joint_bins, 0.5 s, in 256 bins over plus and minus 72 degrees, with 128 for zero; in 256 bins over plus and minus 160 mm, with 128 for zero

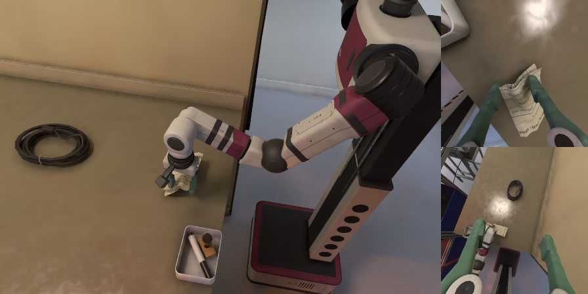R joints 130 8 16 -157 110 -153, 514 59 638, 50 10 -86, 4 -99 -9, 100. L joints 32 6 78 8 -107 92, 496 249 61, 2 0 -100, 99 -12 2, 48. Torso joints 874. Camera 347 746 812, 6 -66 -75, -99 -16 6

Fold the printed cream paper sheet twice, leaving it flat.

129 128 126 128 127 128 255 132 112 126 115 126 133 75 128
